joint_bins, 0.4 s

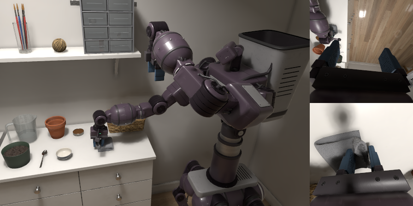R joints 59 7 6 39 4 -84 96, 771 -201 832, 11 -1 -99, 99 1 11, 34. L joints 103 48 -50 97 -71 115 -101, 524 75 1348, 0 0 -100, 0 100 0, 94. Torso joints 252. Camera 801 987 1686, -26 -86 -45, -96 27 4

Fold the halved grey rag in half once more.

134 130 129 133 129 100 126 127 128 128 128 128 128 128 128 255 128
